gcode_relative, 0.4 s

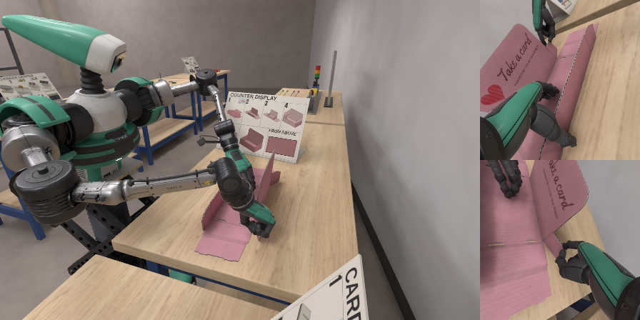R 627 -151 38, -14 -14 -98, 65 73 -20, 0, tips 33 78 95, 29 110 121, 5 40 64, -10 37 59, -22 37 55. L 498 107 17, 0 2 -100, -75 66 1, 96, tips 16 8 124, 21 -106 124, 4 -108 125, -13 -107 122, -28 -103 103. Base. Camera 771 -630 497, -30 85 -43, 95 32 -1

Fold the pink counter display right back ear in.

T1 G91 G1 X-27.5 Y-4.2 Z-5.7 A0.3 B0.0 C-12.3 S0.0
T2 G91 G1 X0.0 Y0.0 Z0.0 A0.0 B0.0 C0.0 S95.2
T2 M100 (middle) 0.1 0.9 0.1
